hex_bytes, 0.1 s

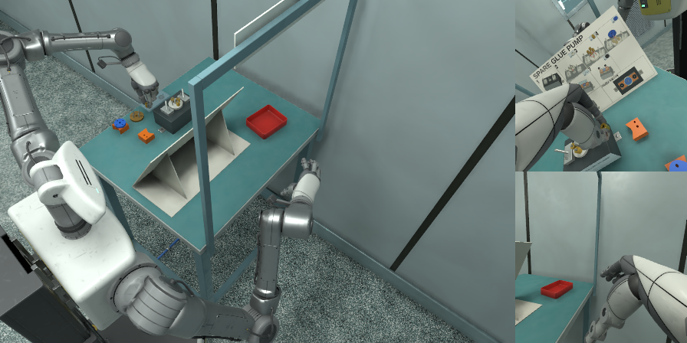R 165 1055 770, -21 70 68, 62 -45 65, 104, tips 9 -10 133, 25 112 135, 7 113 135, -11 113 131. L -345 1076 1096, 0 100 -1, -79 1 61, 2, tips 16 -37 134, 18 -61 136, 7 -48 68, -11 -46 60. Base. Camera 1220, 4 80 60, 100 -5 0

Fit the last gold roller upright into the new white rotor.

8008008008008008000008008008008008008008008008008008008006D37B37D3800800800FF9800800800800800800800800800800800800800800800
